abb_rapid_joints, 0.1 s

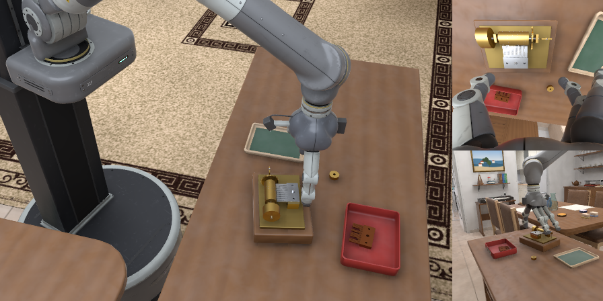R joints 8 48 20 76 -36 69 -122, 732 50 114, 0 0 -100, -47 88 0, 131, tips 0 -79 176, 30 124 157, 0 75 178, -30 123 158. Torso joints 730. Camera 977 -684 898, -38 61 -69, 85 53 0
MoveAbsJ [7.9,48.0,20.0,75.9,-36.2,68.7,-121.7], vmax, fine, tool0;
g_MoveTo 130.8;
Set_thumb [0.0,-79.0,176.4];
Set_index [30.3,124.4,157.0];
Set_middle [0.0,75.1,178.3];
Set_ring [-30.3,123.4,158.3];
Set_torso [729.7];

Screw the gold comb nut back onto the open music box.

MoveAbsJ [5.4,49.3,19.6,73.4,-36.5,70.1,-119.6], vmax, fine, tool0;
g_MoveTo 115.6;
Set_thumb [0.0,-72.6,175.9];
Set_index [30.3,124.3,157.0];
Set_middle [0.0,63.5,177.8];
Set_ring [-30.3,125.2,157.2];
